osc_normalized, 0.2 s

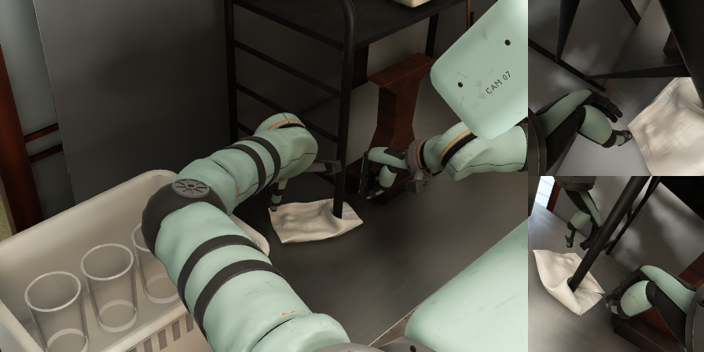R 479 -275 890, 28 19 -94, 96 -7 27, 0, tips 12 33 103, 16 41 105, 5 36 58. L 574 -149 890, 5 0 -100, -89 45 -5, 25, tips 13 -20 105, 17 -58 105, 4 -58 105. Camera -101 474 1604, 60 -54 -59, -67 -74 -1

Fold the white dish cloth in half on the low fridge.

[0.000, 0.000, 0.000, 0.000, 0.000, 0.000, 1.00, 0.000, 0.000, 0.000, 0.000, 0.000, 0.000, 0.000, 0.000, 0.000, -0.020, -0.035, -0.071, 0.025, -0.027, -0.081, 0.38, 0.000, 0.000, 0.000, 0.000, 0.000, 0.000, 0.000, 0.000, 0.000]
